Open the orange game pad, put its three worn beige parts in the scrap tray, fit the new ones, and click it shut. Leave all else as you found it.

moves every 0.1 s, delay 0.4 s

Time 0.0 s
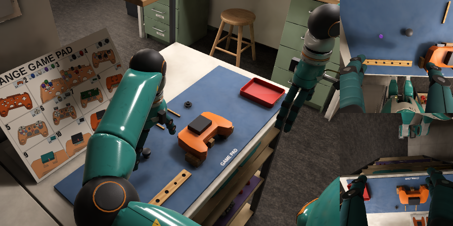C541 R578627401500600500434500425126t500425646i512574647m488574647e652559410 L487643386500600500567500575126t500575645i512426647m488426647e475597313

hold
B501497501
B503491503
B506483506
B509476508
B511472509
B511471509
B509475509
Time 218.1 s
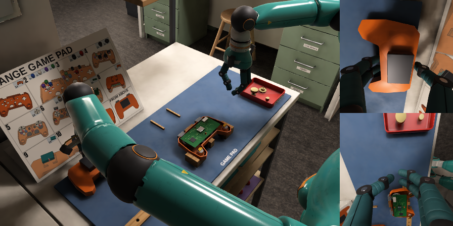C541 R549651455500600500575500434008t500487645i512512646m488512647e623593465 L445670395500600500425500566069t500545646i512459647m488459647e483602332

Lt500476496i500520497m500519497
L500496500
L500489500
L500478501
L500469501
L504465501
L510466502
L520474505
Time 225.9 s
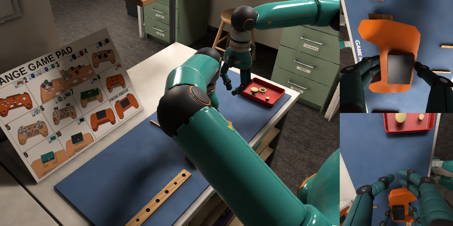C541 R549651455500600500575500434008t500487645i512512646m488512647e623593465 L522663421500600500424500565070t500546645i512459646m488459646e504586351

hold
hold
hold
hold
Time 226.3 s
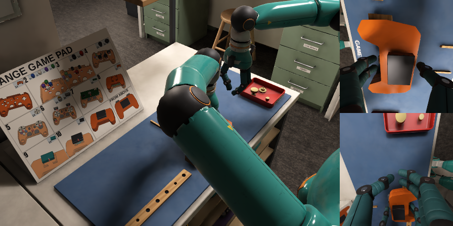C541 R549650455500600500575500434008t500487645i512512646m488512647e623593465 L522663421500600500424500565089t500555645i512449647m488449647e504586351

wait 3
L500497500
L500491500e503493499
L499484500
L499477500
L497472498
L494469494
L488475487
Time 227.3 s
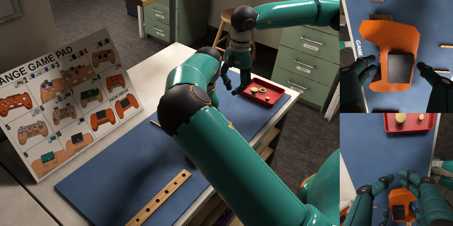C541 R549650455500600500575500434008t500487645i512512646m488512647e623593465 L522661421500600500424500565090t500554645i512447646m488447646e504584351

L479484479
L472490472
L469492468
L469492466499501500500
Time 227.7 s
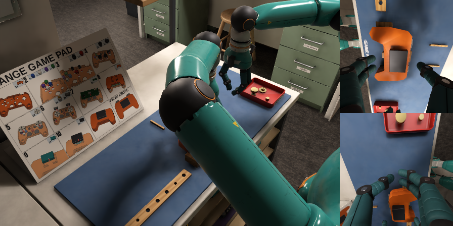C541 R549651455500600500575500434008t500487645i512512646m488512647e623593465 L520650420500600501424500565090t500554645i512447646m488447646e505579348

L470492466e486494465
L472493469
L475494472
L480495478
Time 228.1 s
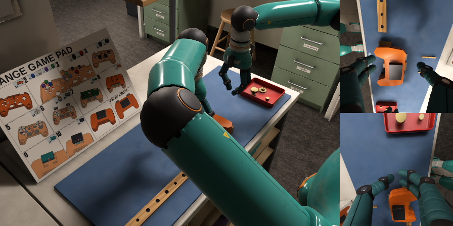C541 R549651455500600500575500434008t500487645i512512646m488512647e623593465 L509644409500600501424500565090t500554645i512447646m488447646e497576335

L487497485
L493498492
hold
L500500500
